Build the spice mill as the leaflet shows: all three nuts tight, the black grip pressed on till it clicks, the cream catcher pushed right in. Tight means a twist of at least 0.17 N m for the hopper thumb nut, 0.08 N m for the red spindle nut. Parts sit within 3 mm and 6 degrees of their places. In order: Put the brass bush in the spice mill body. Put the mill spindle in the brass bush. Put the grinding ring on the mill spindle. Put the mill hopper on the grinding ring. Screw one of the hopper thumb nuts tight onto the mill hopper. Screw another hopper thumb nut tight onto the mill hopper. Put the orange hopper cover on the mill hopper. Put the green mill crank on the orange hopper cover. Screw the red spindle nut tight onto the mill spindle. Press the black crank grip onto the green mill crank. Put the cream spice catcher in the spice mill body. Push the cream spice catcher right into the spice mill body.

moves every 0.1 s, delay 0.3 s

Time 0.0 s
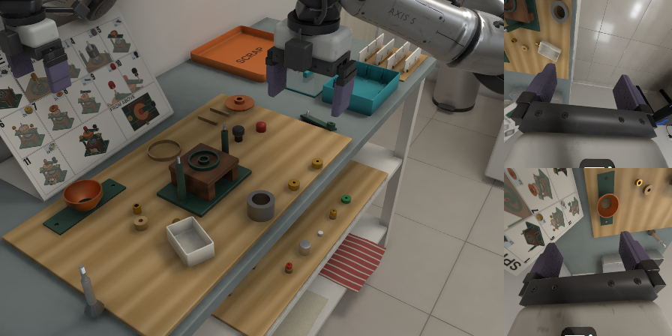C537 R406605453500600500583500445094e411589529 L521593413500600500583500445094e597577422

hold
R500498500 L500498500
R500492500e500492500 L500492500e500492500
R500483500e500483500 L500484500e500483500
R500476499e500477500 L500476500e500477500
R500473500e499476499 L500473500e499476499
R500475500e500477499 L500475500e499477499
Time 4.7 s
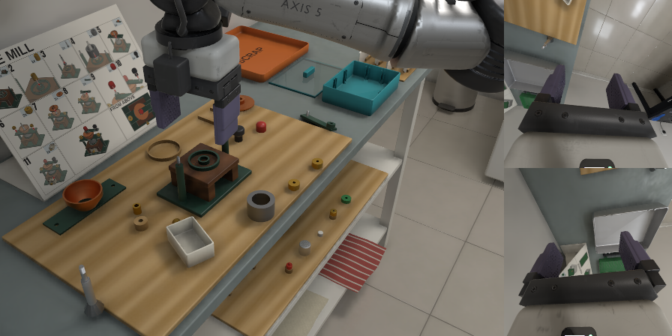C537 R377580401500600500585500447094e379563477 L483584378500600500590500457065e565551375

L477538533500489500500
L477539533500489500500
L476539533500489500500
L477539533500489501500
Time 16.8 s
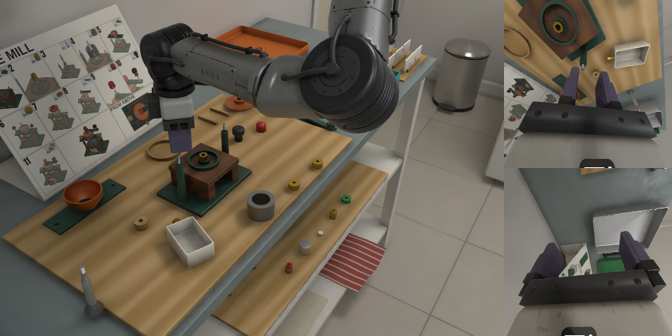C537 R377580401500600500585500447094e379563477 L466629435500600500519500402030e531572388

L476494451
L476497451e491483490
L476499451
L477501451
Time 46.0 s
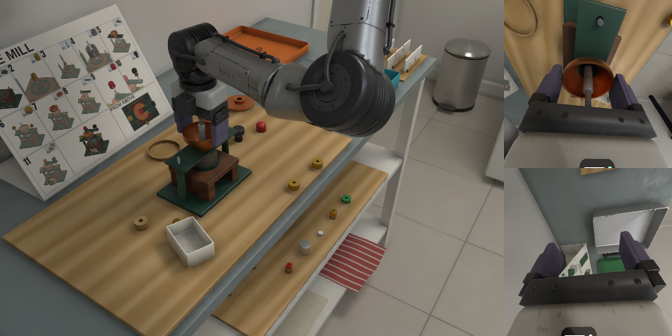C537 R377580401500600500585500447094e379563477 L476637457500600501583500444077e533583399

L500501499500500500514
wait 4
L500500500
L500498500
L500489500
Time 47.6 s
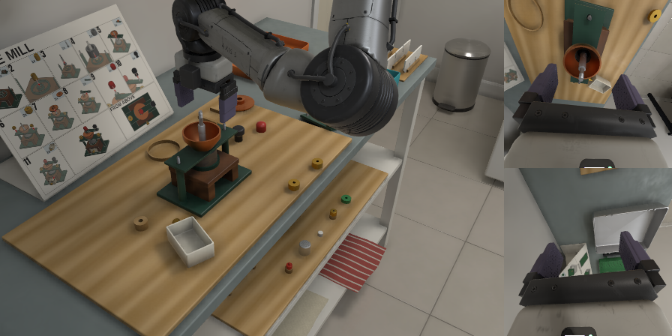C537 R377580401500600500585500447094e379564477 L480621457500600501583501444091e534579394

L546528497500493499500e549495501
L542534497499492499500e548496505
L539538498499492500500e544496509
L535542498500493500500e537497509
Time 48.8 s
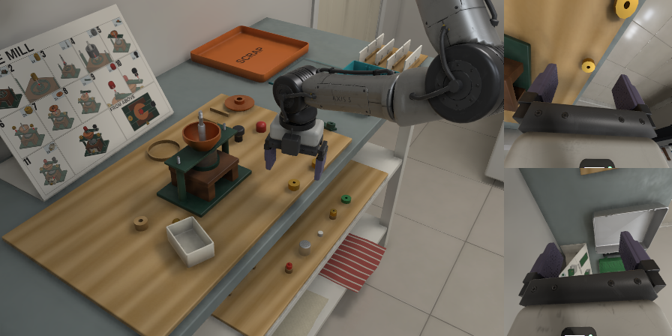C537 R377580401500600500585500447094e379563477 L523658454500600500594500466091e574579401

hold
hold
L500505499500500500460
L500510499500500500460
L500512500500500500460
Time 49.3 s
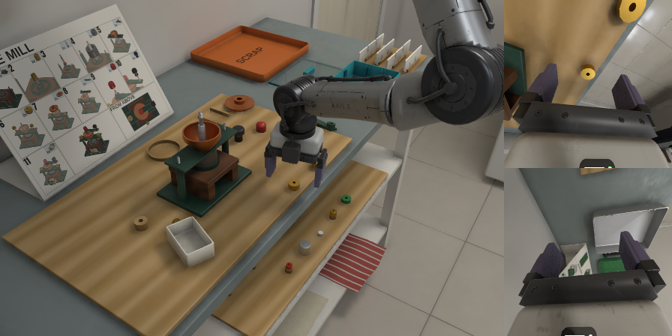C537 R377580401500600500585500447094e379563477 L523661454500600500594500466091e574579401

L500511500500500500460
L500507500500500500465
hold
hold
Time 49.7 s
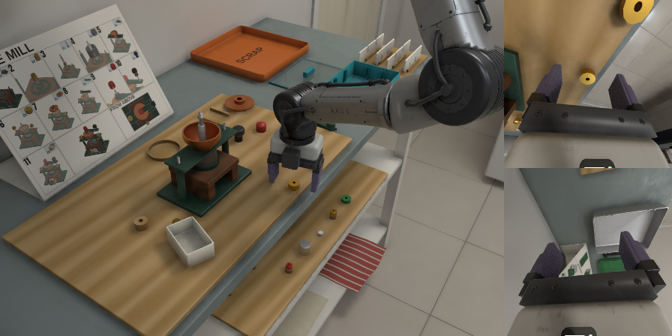C537 R377580401500600500585500447094e379563477 L523665454500600500594500466069e573580402

hold
hold
hold
L500500500500500500471
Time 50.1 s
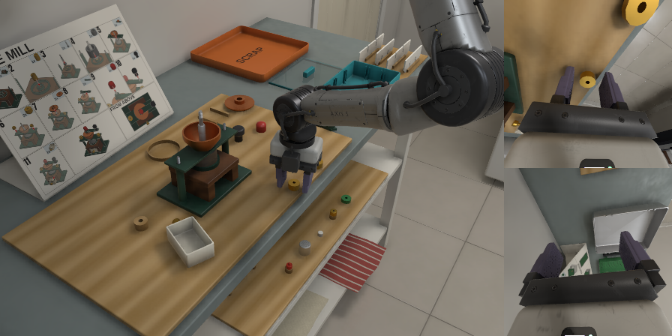C537 R377580401500600500585500447094e379563477 L523666454500600500594500466043e573581403

hold
hold
hold
hold
hold
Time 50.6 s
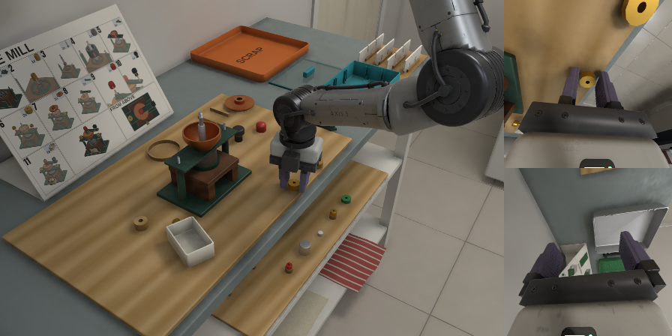C537 R377580401500600500585500447094e379563477 L523666454500600500594500466026e573581403

L500496500
L500488500
L500482499e502494494
L500481499e502494493
L500486500e502496496
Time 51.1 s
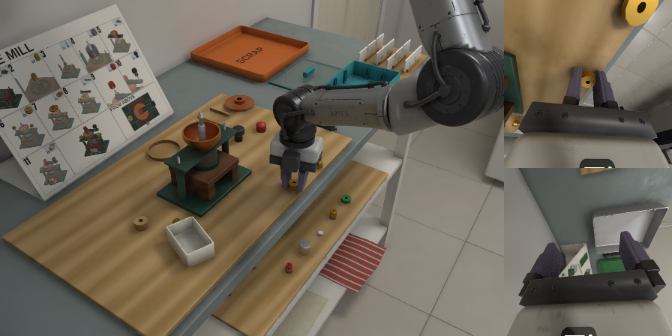C537 R377580401500600500585500447094e379563477 L523665454500600500594500466023e574581402

L500493501
hold
hold
L497490499
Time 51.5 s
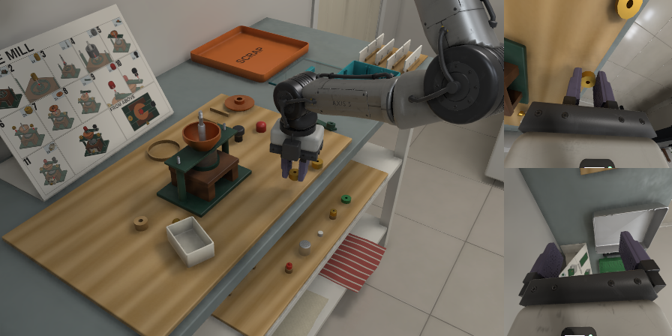C537 R377580401500600500585500447094e379564477 L523658454500600500594500466023e575578400

L492478498
L481468496e490496491
L470463494500499500500e480498488
L460463493e471500488
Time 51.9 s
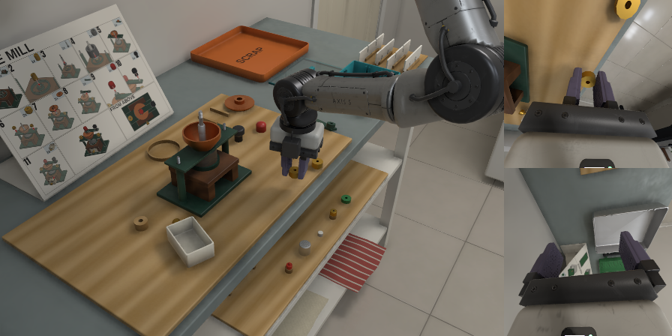C537 R377580401500600500585500447094e379563477 L522656454500600500594500466023e575578400

L456466491e465501489
L453470491e460501490
L451474491e458501491
L449477490e456500493
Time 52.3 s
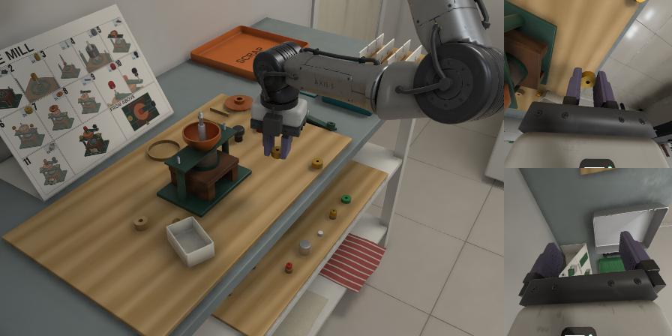C537 R377580401500600500585500447094e379563477 L509640451500600500594500467023e564577394

L448480490e455499494
L448486490e456498497
L449493490501500500500e459498500
L458503491e469499503
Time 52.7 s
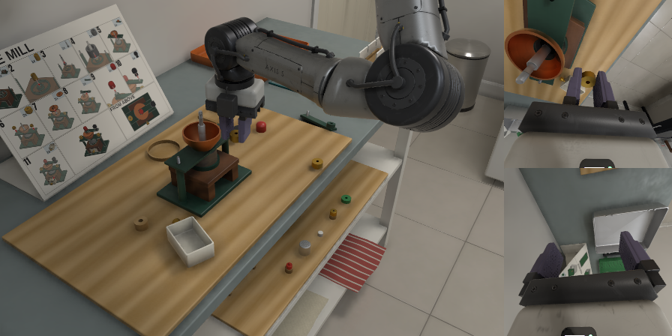C537 R377580401500600500585500447094e379563477 L490630447500600500594500467023e550577392

L470512494e479502505
L485520497e490504506
L495521499
L500514500
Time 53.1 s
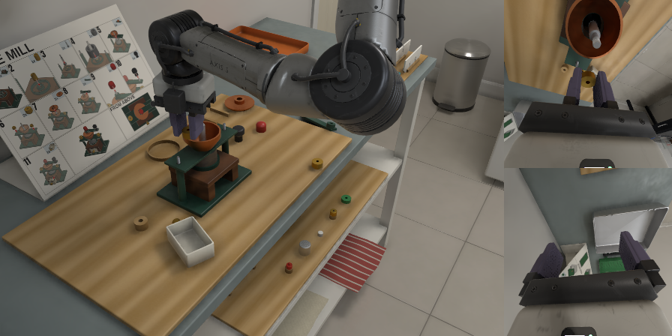C537 R377580401500600500585500447094e379563477 L470627443501600501594500467023e533576391

hold
hold
hold
hold
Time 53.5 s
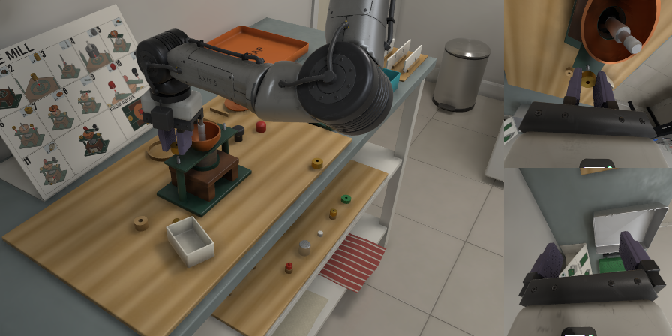C537 R377580401500600500585500447094e379563477 L466634442500600501594500467023e531578394

hold
L500502500
L499505500
L499506500
L500506500
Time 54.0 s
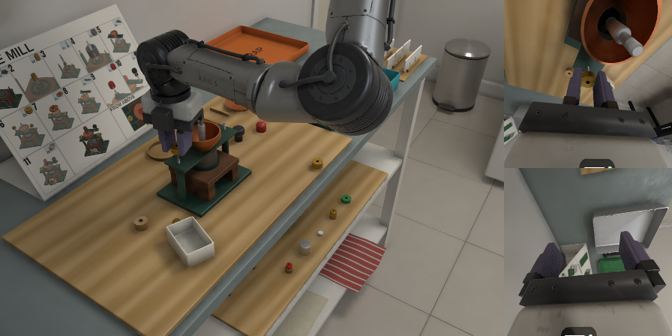C537 R377580401500600500585500447094e379563477 L466635442500600501594500467023e531578394

L500505500
L501505500
L500503501
hold
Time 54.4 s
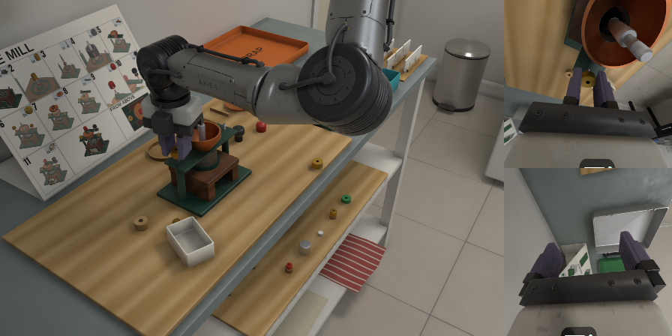C537 R377580401500600500585500447094e379563477 L466637442500600501594500467023e531579394

hold
L500503500
L500506500500503500500
L500504500500523500500
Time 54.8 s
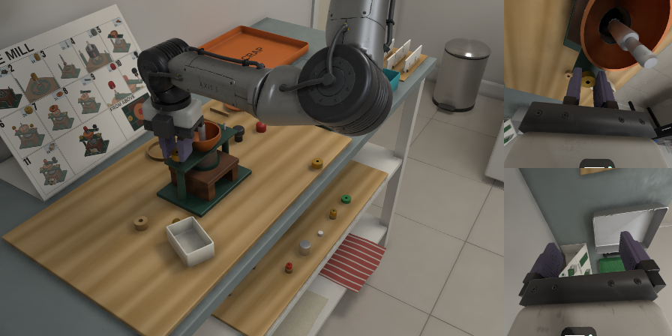C537 R377580401500600500585500447094e379563477 L466638442500600501594500467023e531579395

L500501500500544500500e482481485
L500500500500555500500
L500500500500557500500
L499500500500557500500e475475486
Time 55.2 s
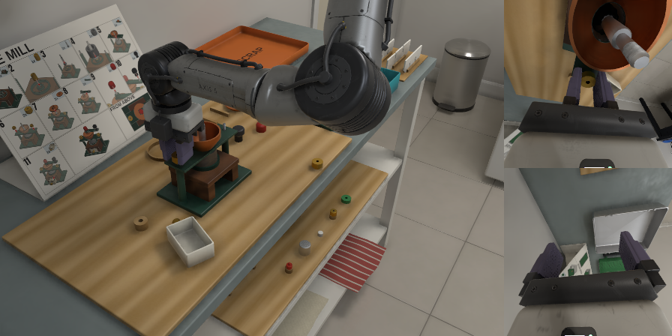C537 R377580401500600500585500447094e379563477 L466639442501600501579500439023e528576392

L499500500500557500500
L499500500500557500500
L499500500500557500500e473473492
L499500500500557500500
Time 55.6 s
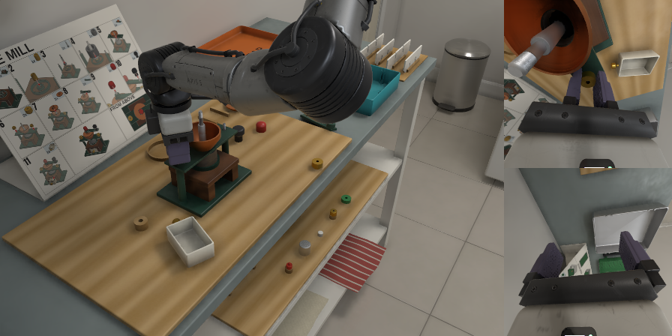C537 R377580401500600500585500447094e379563477 L466639442501600500508500400023e518566386

L499500500500557500500
L499500500500557500500e481482498
L499500500500557500500e489490499
L499500500500557500500e497498500
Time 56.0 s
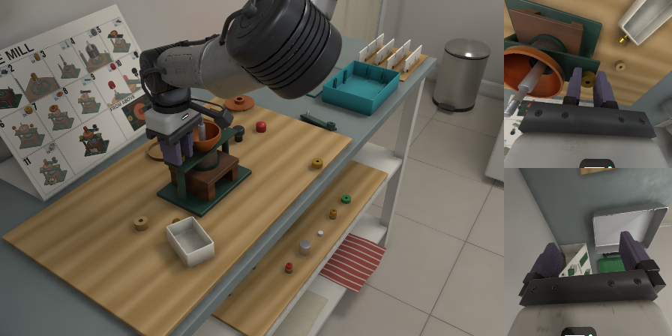C537 R377580401500600500585500447094e379563477 L466639442501600499440500420023e510557384

L499500500500557500500e498498500
L499500500500557500500e499499500
L499500500500557500500e501501500
L499500500500557500500e500500500
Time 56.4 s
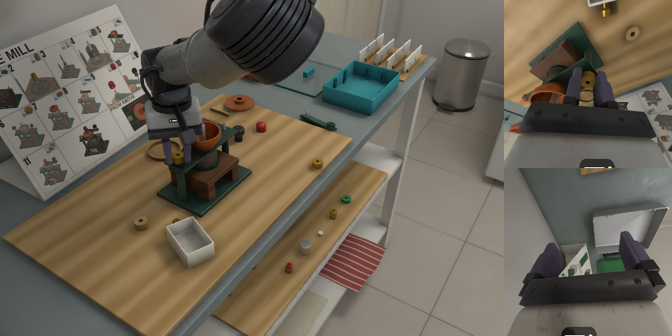C537 R377580401500600500585500447094e379564477 L466640442500600499400500501023e504552383

L499500500500557500500e499499501
L499500501500557500500e500500500
L499500501500557500500e502502500
L499500501500557500500e500500500
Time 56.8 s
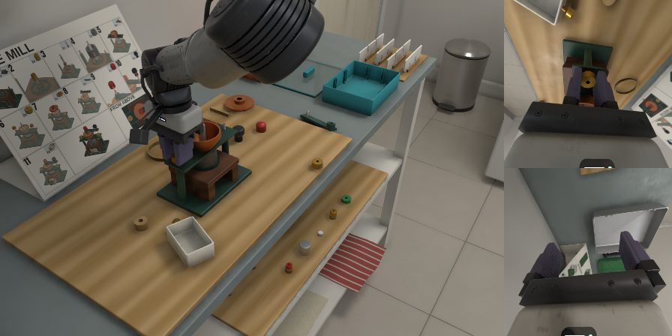C537 R377580401500600500585500447094e379564477 L466640442499600499426500567023e504552383

L499500501500558500500e500500500
L499500501500558500500e494494500
L499500501500557500500
L499500501500557500500
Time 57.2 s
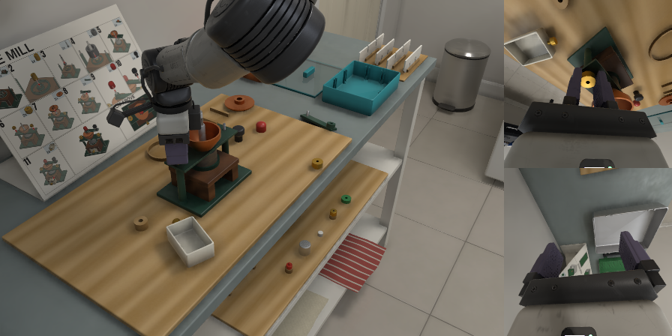C537 R377580401500600500585500447094e379563477 L466640442499600500500500600023e505552383

L499500501500553500500
L499500501500534500500
L499500501500513500500
hold
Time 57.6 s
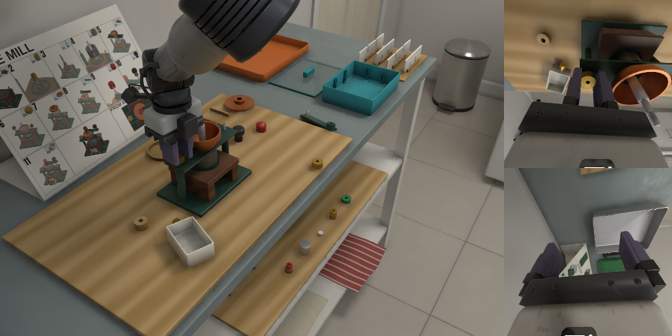C537 R377580401500600500585500447094e379563477 L466640442500600501580500561023e495543385

hold
L499500501500500500515
L499500501500500500506
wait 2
L500500500500495500500
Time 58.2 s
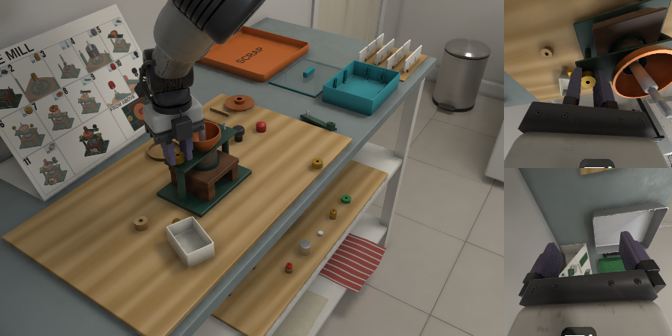C537 R377580401500600500585500447094e379563477 L466640442500600500586500550023e493541385

L502498500501475500500
L501497499500453500500e529523491
L501496499500442500500
L501497500500439500500
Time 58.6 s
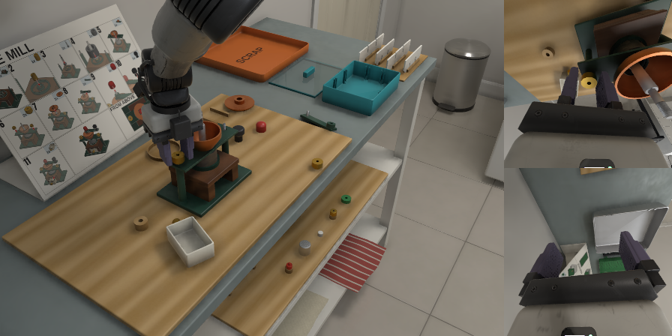C537 R377580401500600500585500447094e379563477 L465640442499600501585500552029e493541385

L500498500500439500500
L500499500500440500500
L500500500500440500500
L500501500500440500500
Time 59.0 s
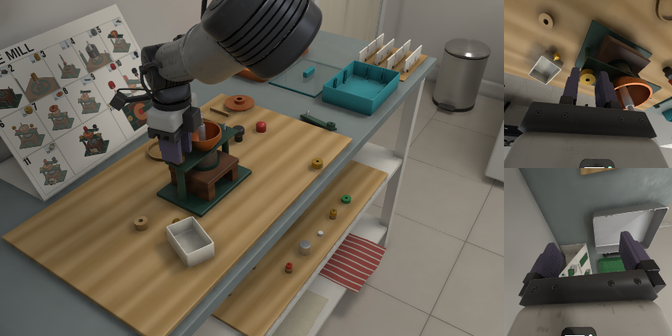C537 R377580401500600500585500447094e379564477 L465638442499600500514500599029e508555383

L500501500499440500500
L500500500499439500500
L500500500500439500500
L501500500500439500500
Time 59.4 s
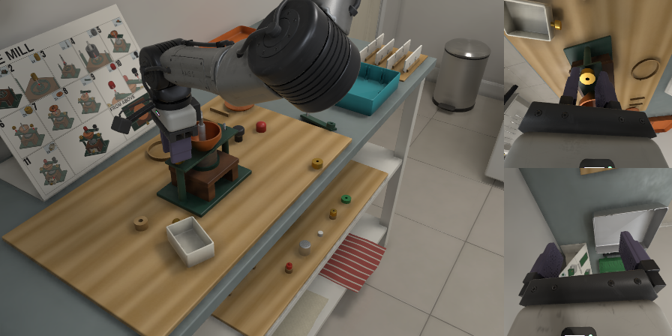C537 R377580401500600500585500447094e379564477 L465638442499600500433500574029e520567386

L500500500500440500500
L500501501500440500500
L500501500499440500500
L500500500499439500500
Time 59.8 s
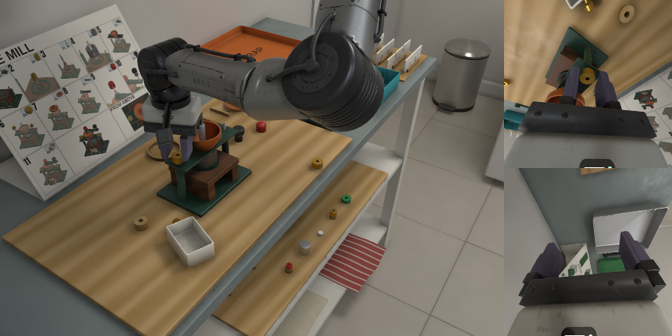C537 R377580401500600500585500447094e379564477 L466638442500600500400500494029e530578394

L500500500500439500500
L500501500500440500500
L500501500499440500500
L500500501499440500500
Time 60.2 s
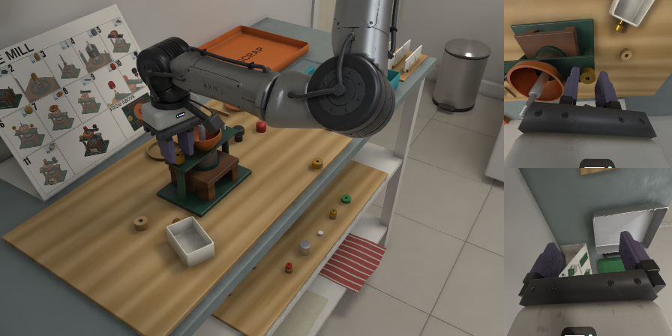C537 R377580401500600500585500447094e379564477 L465638442501600499433500426029e536586402

L500500501500440500500
L500500501500440500500
L500500500499439500500
L500500501499440500500e506513542
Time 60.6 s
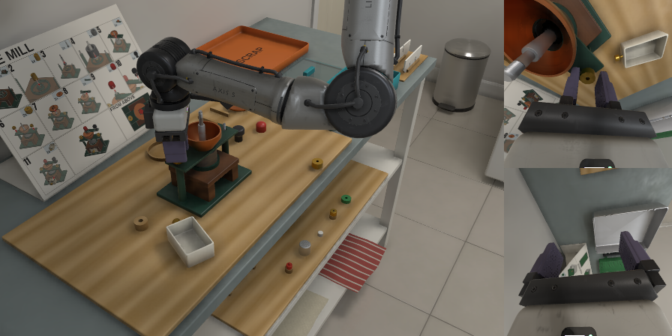C537 R377580401500600500585500447094e379564477 L466638442501600500514500401029e542595415

L500500500500440500500
L499500500500440500500
L499500501499440500500e498507548
L499500501499440500500
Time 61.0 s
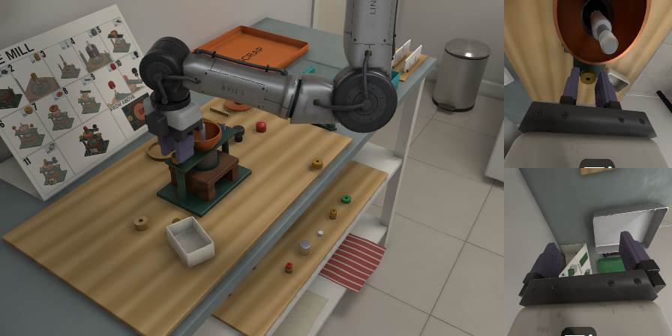C537 R377580401500600500585500447094e379563477 L466638442501600501591500458029e546602438

L500501500499439500500
L500503500499440500500e490499550
L499504501499440500500
L499504500499444500500e485494546
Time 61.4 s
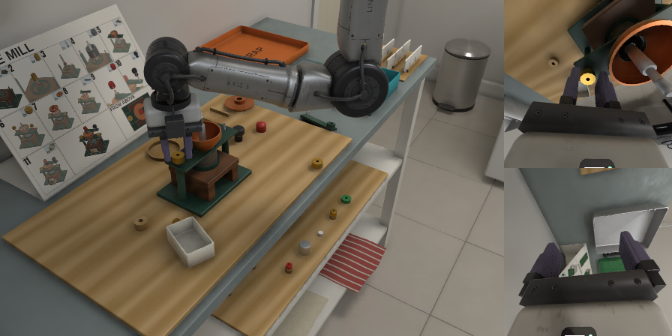C537 R377580401500600500585500447094e379563477 L466638442500600501590500544029e545605459

L499503501500464500500e490495528
hold
L500499498499498500500
hold
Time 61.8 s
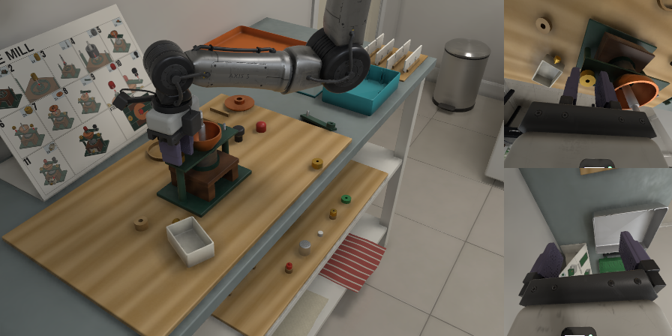C537 R377580401500600500585500447094e379563477 L466640442499600501529499596029e539603476

hold
L499500500500501500486
hold
hold
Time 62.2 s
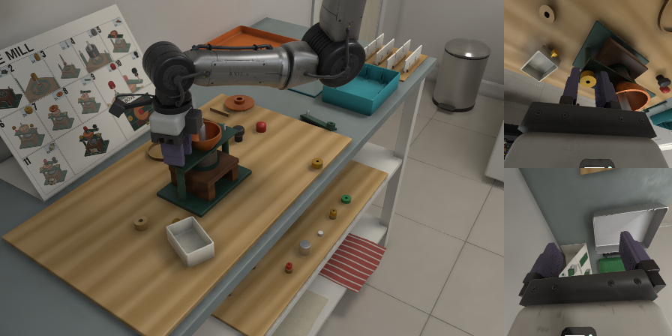C537 R377580401500600500585500447094e379563478 L466640442499600500524500597029e539602477

L500500501
hold
hold
L500500500500504500500
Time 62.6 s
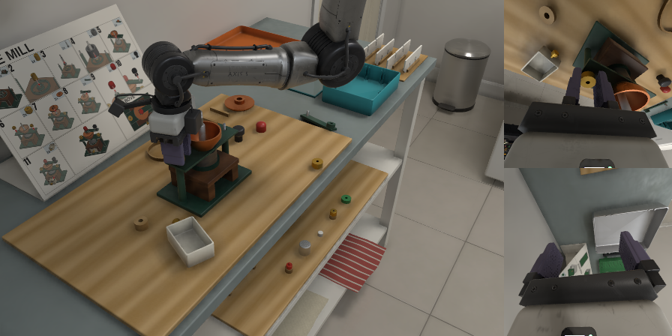C537 R377580401500600500585500447094e379563478 L465640442499600500525500597023e539602476

L500500500500524500490
L500500500500546500500e514506462
L500500500500558500500
L500500500500560500500e513503448
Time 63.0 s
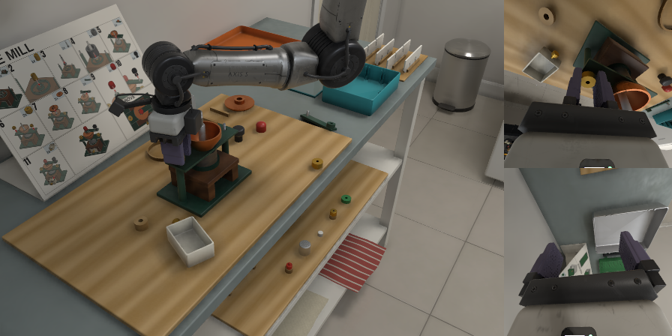C537 R377580401500600500585500447094e379563477 L465640442499600500530500595023e539603476

L500500500500560500500
L500500500501561500500
L500500500501560500500e503494449
L499500500500560500500
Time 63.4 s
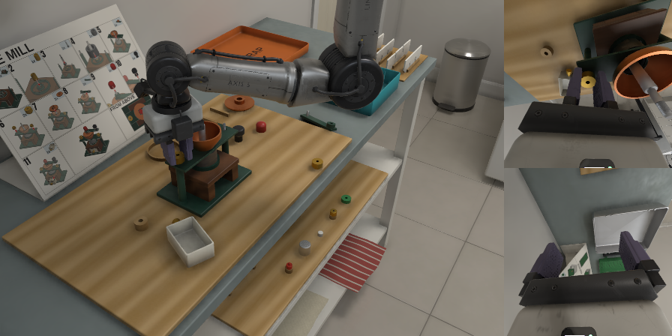C537 R377580401500600500585500447094e379563477 L466640442500600501591500542022e545605458

L499500500500560500500
L499500500500560501500
L499500500500561501500
L499500500500561500500e489483457
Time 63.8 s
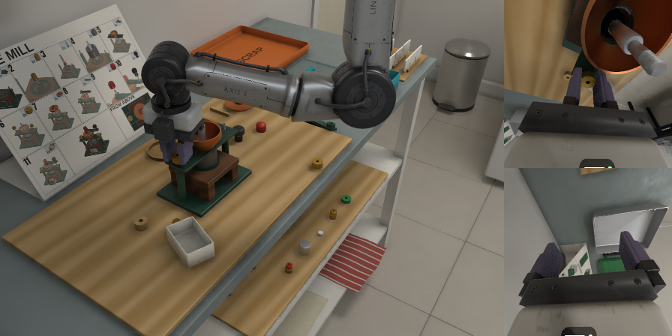C537 R377580401500600500585500447094e379564477 L466640442501600501590500457022e546602437

L499500500500560500500
L499500500500560500500
L499500500500560500500
L499500500500560500500
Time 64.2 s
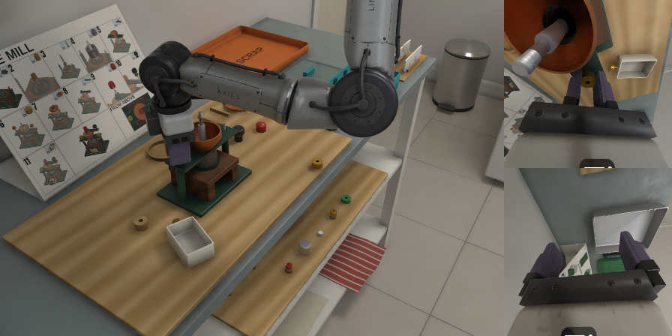C537 R377580401500600500585500447094e379564477 L466640442501600500513500401022e543595415

L499500501500560500500
L499500501501560500500
L499500501501560500500
L499500501500560500500e477474476
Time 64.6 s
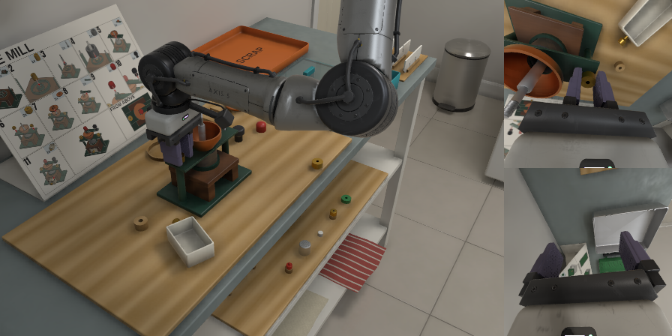C537 R377580401500600500585500447094e379564477 L466640442501600499441500420022e538588405

L499500501500561500500
L499500501500561500500
L499500501500560500500
L499500501500560500500
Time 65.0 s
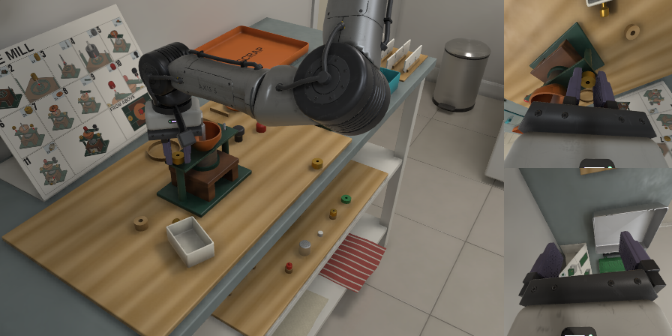C537 R377580401500600500585500447094e379563477 L466640442500600499400500505022e527576392

L499500501500560500500
L499500501500560500500
L499500501500560500500
L500500501500560500500
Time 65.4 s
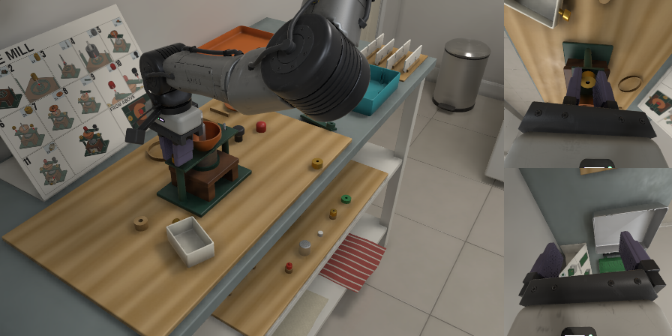C537 R377580401500600500585500447094e379563477 L466640442500600499432500573022e520567387

L500500501500560500500
L500500501500560500500
L500500501500560500500
L500500500500556500500
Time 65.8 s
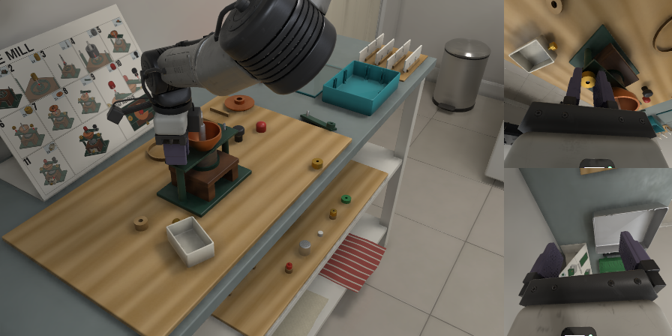C537 R377580401500600500585500447094e379563477 L466640442499600500524500597022e505552383

L500500500500536500500
L500500500500514500500
hold
hold
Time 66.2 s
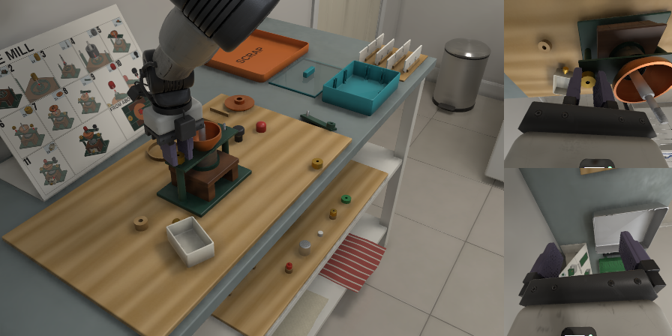C537 R377580401500600500585500447094e379563477 L466640442500600501583500556022e493541385

L499500500500500500515
L499500500500500500506
hold
hold
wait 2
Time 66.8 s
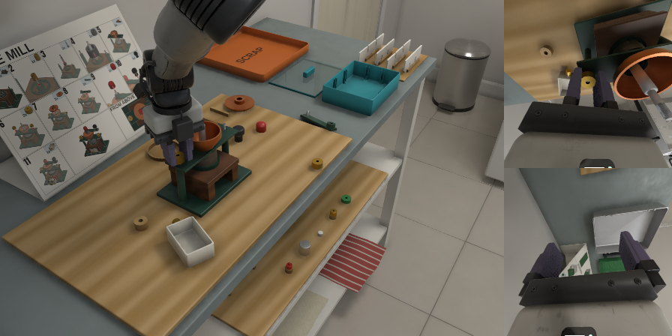C537 R377580401500600500585500447094e379563477 L466640442500600501584500554022e493541385

L501499500500496500500
L500498500500475500500
L500497500500453500500
L501497500500442500500
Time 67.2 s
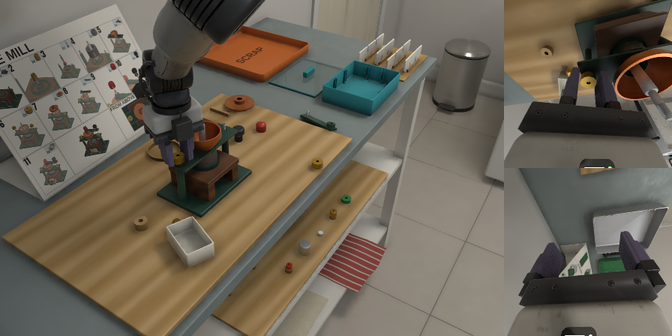C537 R377580401500600500585500447094e379563477 L465640442500600501584500554028e493541385

L501496500500440500500
L500498500500439500500
L500500500500439500500
L500501500500440500500
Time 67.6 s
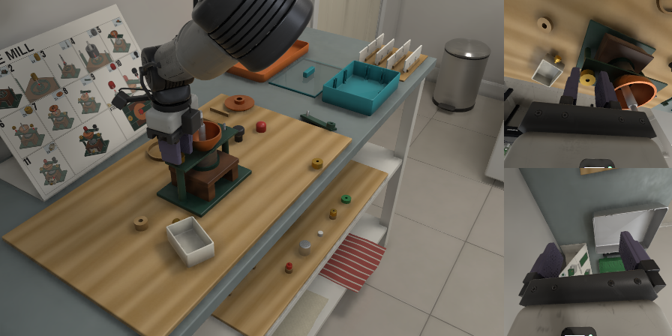C537 R377580401500600500585500447094e379563477 L466638442499600500533500595028e501548383

L500500500500440500500
L500500499499440500500
L500500500499439500500
L500500500500439500500
